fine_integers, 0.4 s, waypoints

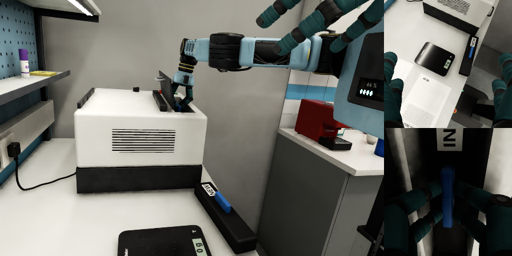R 399 -605 180, 14 0 -99, -99 0 -14, 7, tips 19 -12 130, 19 11 130, -19 11 130, -19 -12 131. L 381 66 418, 25 -69 -68, -90 -42 10, 112, tips 19 66 131, 19 -66 131, -19 -66 131, -19 66 131. Camera 589 339 379, -25 -92 -29, -97 23 9
39874,-60501,18008,-21528,21472,-1431,734,1858,-1232,12993,1857,1122,13023,-1857,1114,13023,-1857,-1233,13088,38064,6635,41842,21309,-12895,8459,11170,1857,6612,13103,1857,-6616,13100,-1857,-6616,13100,-1857,6616,13100

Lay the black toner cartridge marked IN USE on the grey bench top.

39828,-60555,19651,-21523,21466,-1455,0,1858,1521,11279,1857,-2872,9827,-1857,-2868,9837,-1857,2950,9701,38061,6585,41848,21303,-12897,8477,11170,1857,6612,13103,1857,-6616,13100,-1857,-6616,13100,-1857,6616,13100
